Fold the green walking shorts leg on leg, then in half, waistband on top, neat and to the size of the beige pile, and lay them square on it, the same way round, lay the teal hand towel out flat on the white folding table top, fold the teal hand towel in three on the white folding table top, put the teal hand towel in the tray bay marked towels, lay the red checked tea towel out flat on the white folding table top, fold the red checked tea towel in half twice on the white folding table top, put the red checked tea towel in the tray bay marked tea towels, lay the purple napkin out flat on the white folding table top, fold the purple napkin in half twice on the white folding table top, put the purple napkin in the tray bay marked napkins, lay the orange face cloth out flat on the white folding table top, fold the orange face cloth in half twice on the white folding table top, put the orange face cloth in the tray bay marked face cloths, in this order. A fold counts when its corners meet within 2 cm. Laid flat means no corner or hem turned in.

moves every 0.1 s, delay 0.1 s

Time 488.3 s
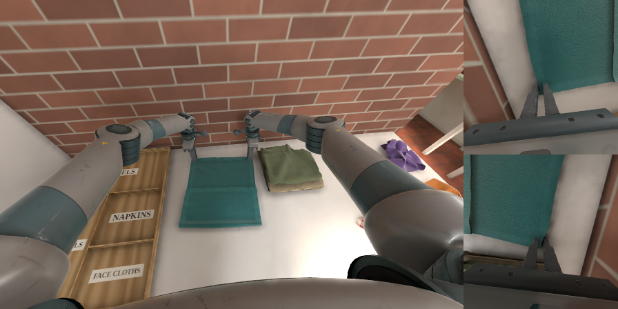C551 R523693398500600491493509599014e568591340 L444693396500600495499495400014e419587326 E493551

hold
hold
R500503497500500500494 L500502497499500500494
L499502496
R501503497
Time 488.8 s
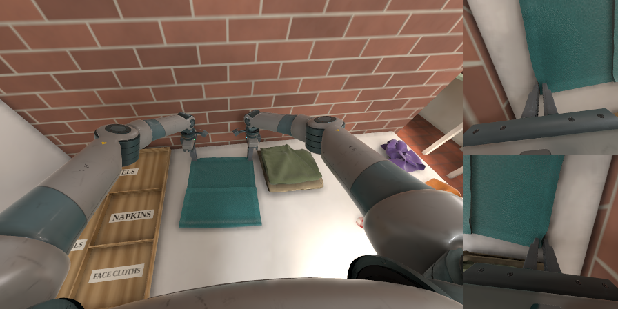C551 R523693398501600491493509599009e568591340 L444693396500600495499495400009e419587326 E493551

hold
R501503497500500500495 L499503496500500500495
R501503497500500500495 L499503496500500500495
hold
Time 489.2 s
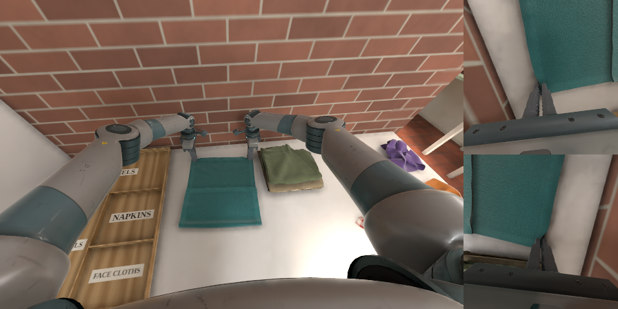C551 R523693398500600491493509599005e568590340 L444692396500600495499495400007e419587327 E493551

hold
hold
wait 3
R501498497 L500499496
R501492497 L500492495
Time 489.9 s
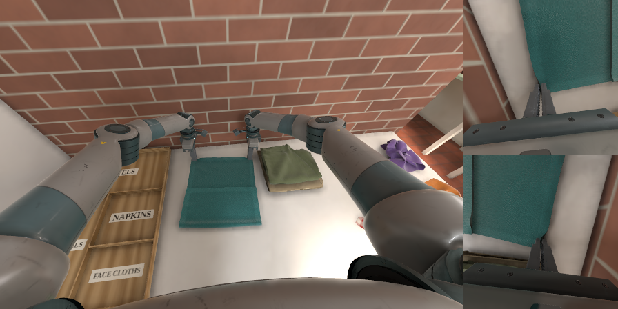C551 R523693398500600491493509599004e569590340 L444692396501600495499495400006e418587327 E493551

R501482495500500499490 L501482493e487483503
R500474494501500500500 L500474492501500501500e480476503
R500466491 L501466489502500500500e474471502
R501462486502500500500 L501461485502500500500e471469500
